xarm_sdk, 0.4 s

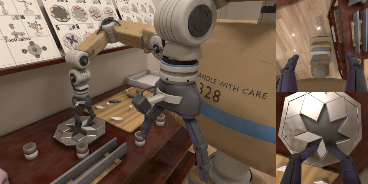R 233 -583 799, 0 -7 -100, 61 -79 6, 23, tips 0 -20 146, 0 20 147. L 284 -32 1032, 0 0 -100, 0 -100 0, 126, tips 0 75 146, 0 -74 147. Base. Camera 513 140 1276, -59 -70 -40, -77 64 1
right.set_servo_cartesian([233.3, -582.6, 798.7, 176.8, 2.7, 37.7])
right.set_gripper_position(158)
right.move_thumb(0.0, -20.3, 146.4)
right.move_index(0.0, 19.8, 146.9)
left.set_servo_cartesian([283.6, -31.9, 1032.1, -179.9, 0.1, 0.0])
left.set_gripper_position(850)
left.move_thumb(0.0, 74.6, 146.0)
left.move_index(0.0, -74.1, 146.5)
base.move(0.0, 0.0, 0.0)

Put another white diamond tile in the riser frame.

right.set_servo_cartesian([230.9, -584.9, 818.0, 175.3, 2.4, 41.3])
right.set_gripper_position(159)
right.move_thumb(0.0, -20.3, 145.6)
right.move_index(0.0, 19.6, 146.9)
left.set_servo_cartesian([283.7, -31.6, 1032.2, -179.8, 0.1, 0.0])
